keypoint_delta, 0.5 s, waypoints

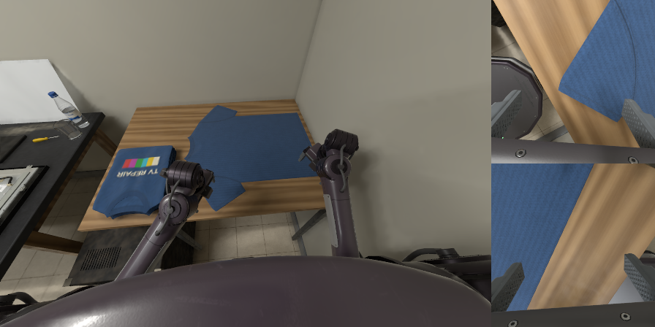R 262 544 360, -2 98 21, 58 18 -79, 110. L -151 544 254, -2 98 21, 41 -18 89, 110. Base. Head -5 54. Camera 691, 0 81 59, 100 0 0

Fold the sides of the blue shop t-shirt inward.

R509519519546513469486491522 L504519510475512460524493524 E500500
